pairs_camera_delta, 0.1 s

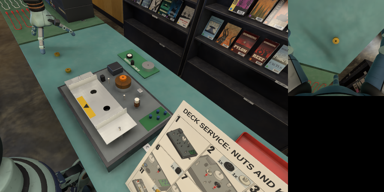R -455 -266 754, -6 66 75, -81 40 -42, 142, tips 0 -109 127, 95 55 129, -95 55 129. Base. Camera 1295, 6 -66 -75

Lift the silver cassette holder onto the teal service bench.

position x=+2 y=-1 z=-5 thumb thumb_x=+0 thumb_y=+3 thumb_z=+2 index index_x=-4 index_y=-3 index_z=+4 middle middle_x=+4 middle_y=-2 middle_z=+3
